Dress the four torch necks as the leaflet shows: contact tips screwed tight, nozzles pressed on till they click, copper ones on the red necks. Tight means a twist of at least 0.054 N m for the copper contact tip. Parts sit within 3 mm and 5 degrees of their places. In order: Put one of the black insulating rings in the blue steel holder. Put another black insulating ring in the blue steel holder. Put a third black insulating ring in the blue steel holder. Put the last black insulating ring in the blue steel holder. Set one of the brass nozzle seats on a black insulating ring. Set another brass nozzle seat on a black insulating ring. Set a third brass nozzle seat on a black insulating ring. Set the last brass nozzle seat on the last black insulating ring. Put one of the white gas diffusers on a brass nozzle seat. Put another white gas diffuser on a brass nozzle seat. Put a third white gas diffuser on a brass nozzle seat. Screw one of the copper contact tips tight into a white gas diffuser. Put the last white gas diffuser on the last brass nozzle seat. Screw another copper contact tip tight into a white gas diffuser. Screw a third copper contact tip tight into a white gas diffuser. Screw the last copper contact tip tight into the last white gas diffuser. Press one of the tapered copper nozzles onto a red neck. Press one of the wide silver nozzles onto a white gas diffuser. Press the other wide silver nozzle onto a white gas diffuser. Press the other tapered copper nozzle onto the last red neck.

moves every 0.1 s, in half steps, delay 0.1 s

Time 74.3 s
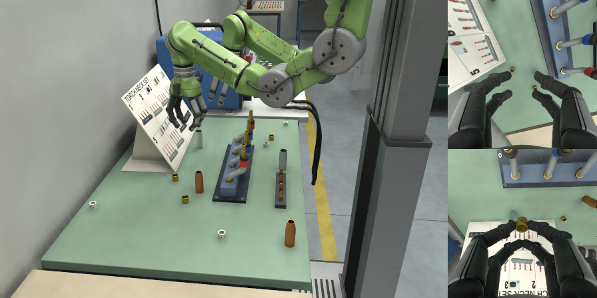C527 R494608558471596503488499401014t518485646i518515647m482505646r482494646e582584565 L467612520497600499591503458037t518526647i518474647m482474647r482526646e532574485

R550498453 L461548479501468502500
R548496457 L461560479501474502500
R544498462 L469568483501484502500
R541500464 L478570489
R536500468 L487568495
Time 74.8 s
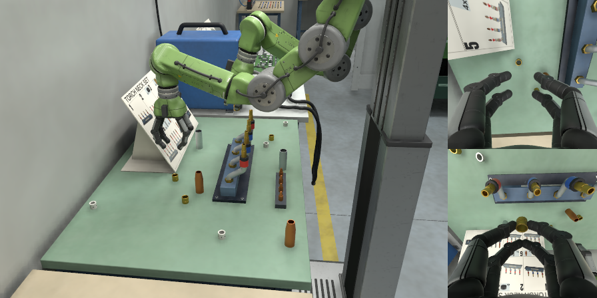C527 R507608546471596503488499401014t518485646i518515647m482505646r482494646e590584568 L456628515498600498598502481037t518526647i518474647m482474647r482526647e527577484

R532500473 L492566496
R527506479 L496560498
R522510482 L501554502
R512512489 L501544502
R507512495 L502540499
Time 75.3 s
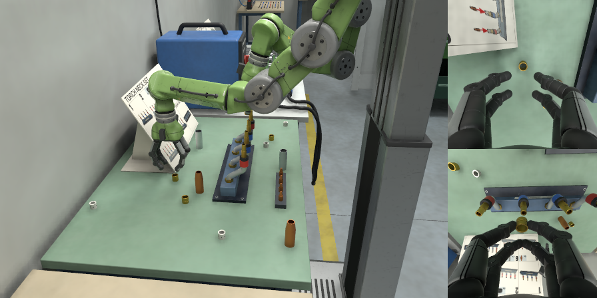C527 R514609540471596502488499401014t518485646i518515647m482505646r482494646e593584572 L454645514497600498598502480037t518526647i518474647m482474647r482526647e526577484

R503510498 L502536499
R502508499 L502532499
R502506499 L503522500
L504516499
R502500499 L504512499
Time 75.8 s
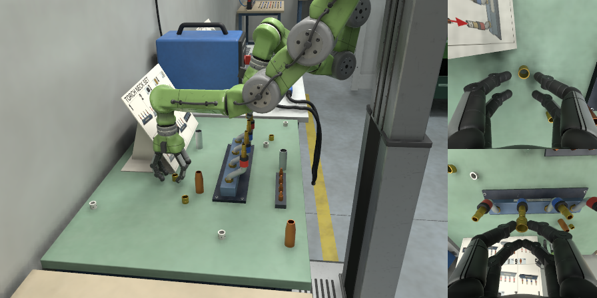C527 R514612540471596502488499401014t518485646i518515647m482505646r482494646e594584572 L454653514497600499598503480037t518526647i518474647m482474647r482526647e525577484

R502500499 L503508500
R502502499 L503504500
hold
R500500500 L502500499
hold
